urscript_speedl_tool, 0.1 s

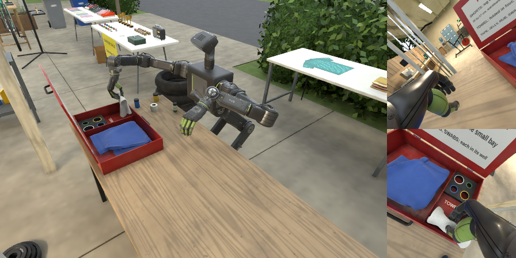R -471 721 1376, 43 90 10, -73 42 -54, 6, tips 16 39 123, 21 60 125, 4 60 125, -13 55 122, -28 57 109. L -33 685 940, -24 94 -24, 65 34 68, 24, tips 15 -27 125, 21 -66 125, 4 -66 125, -12 -67 122, -28 -68 110. Base. Camera 890, 0 58 81, 100 0 0

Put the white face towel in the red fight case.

speedl(in_tool([-0.011, -0.017, 0.069, 0.07, 0.01, 0.00]), a=5) # right
rq_move(255) # right
set_thumb([0.000, 0.000, 0.000]) # right
set_index([0.000, 0.000, 0.000]) # right
set_middle([0.000, 0.000, 0.000]) # right
set_ring([0.000, 0.000, 0.000]) # right
set_little([0.000, 0.000, 0.000]) # right
speedl(in_tool([0.001, -0.002, 0.002, 0.00, 0.00, 0.00]), a=5) # left
rq_move(191) # left
set_thumb([0.000, 0.000, 0.000]) # left
set_index([0.000, 0.000, 0.000]) # left
set_middle([0.000, 0.000, 0.000]) # left
set_ring([0.000, 0.000, 0.000]) # left
set_little([0.000, 0.000, 0.000]) # left
set_base([0.000, 0.000, 0.00])
